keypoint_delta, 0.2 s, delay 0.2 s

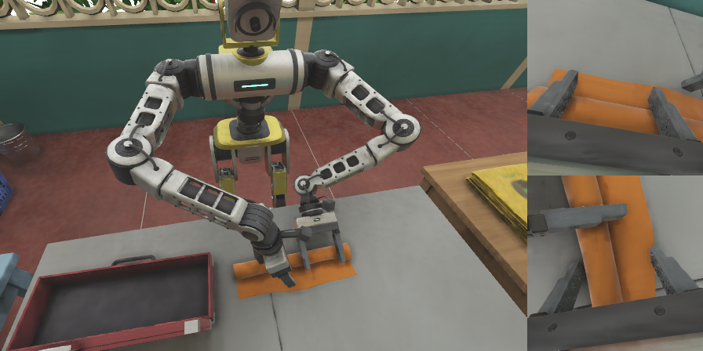R 68 618 231, 37 93 -8, 20 -17 -96, 80. L 171 614 243, 19 38 -90, -98 0 -21, 85. Base. Camera 646, 1 75 66, 100 -2 0

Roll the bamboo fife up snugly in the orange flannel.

R502500492 L504507483499504501499503500 B500500500
